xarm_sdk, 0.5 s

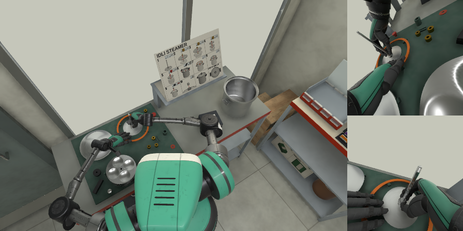R 622 -51 36, 7 36 -93, 99 -16 1, 8, tips 14 37 123, 25 60 125, 6 61 123, -10 41 57, -22 41 52. L 528 83 8, -4 7 -100, -49 87 8, 28, tips 56 -104 74, 26 -141 100, 4 -154 101, -17 -145 98, -39 -121 88. Base. Camera -116 91 1252, 46 -28 -84, -52 -86 0
right.set_servo_cartesian([621.6, -50.9, 35.8, 179.2, -21.7, 81.2])
right.set_gripper_position(75)
right.move_thumb(13.6, 37.3, 122.8)
right.move_index(24.6, 60.3, 125.1)
right.move_middle(6.5, 61.2, 122.7)
right.move_ring(-10.2, 41.0, 57.2)
right.move_little(-21.6, 40.8, 52.0)
left.set_servo_cartesian([527.9, 83.0, 8.5, 175.6, 0.0, -150.3])
left.set_gripper_position(251)
left.move_thumb(55.6, -104.1, 73.9)
left.move_index(26.3, -140.7, 100.5)
left.move_middle(4.4, -154.2, 101.3)
left.move_ring(-17.4, -144.7, 97.6)
left.move_little(-39.4, -120.9, 87.9)
base.move(0.0, 0.0, 0.0)

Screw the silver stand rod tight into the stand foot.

right.set_servo_cartesian([622.0, -48.0, 33.6, 179.5, -21.3, 39.7])
right.set_gripper_position(0)
right.move_thumb(18.7, 46.8, 119.9)
right.move_index(22.1, 50.9, 122.5)
right.move_middle(5.8, 59.4, 123.5)
right.move_ring(-10.1, 43.7, 55.5)
right.move_little(-21.6, 41.8, 51.0)
left.set_servo_cartesian([528.2, 83.1, 7.0, 175.1, -0.1, -150.3])
left.set_gripper_position(241)
left.move_thumb(55.7, -104.0, 73.9)
left.move_index(27.1, -143.5, 96.9)
left.move_middle(4.4, -151.1, 104.1)
left.move_ring(-17.8, -144.5, 98.3)
left.move_little(-40.4, -122.9, 85.0)
